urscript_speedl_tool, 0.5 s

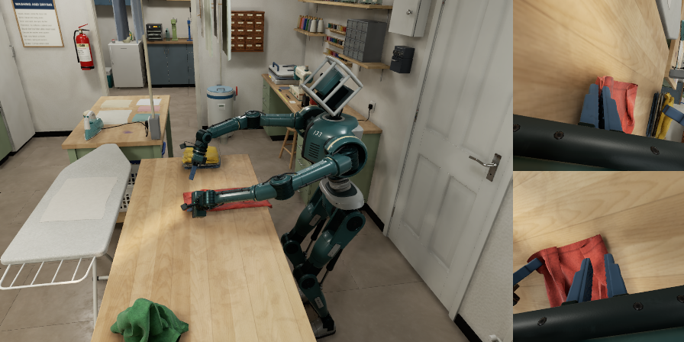R -300 818 1519, -29 90 -32, -18 27 94, 18. L -281 883 1336, -53 62 58, -11 -73 67, 3. Base. Camera 1790, 1 46 89, 100 -2 0

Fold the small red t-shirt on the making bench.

speedl(in_tool([-0.002, -0.006, 0.054, 0.00, -0.04, 0.01]), a=5) # right
rq_move(193) # right
speedl(in_tool([0.000, 0.000, 0.000, 0.00, 0.00, 0.00]), a=5) # left
rq_move(255) # left
set_base([0.000, 0.000, 0.000])
